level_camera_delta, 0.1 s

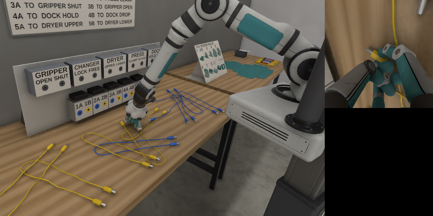R -102 577 988, -25 87 43, -17 40 -90, 30, tips 0 29 99, 11 -5 146, 16 22 108, -9 9 146, 14 5 119. Base. Camera 593, 4 45 89, 100 -9 0

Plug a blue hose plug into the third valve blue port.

R500498500500500500485t500499502i491508493m500500500r510492493l501501498
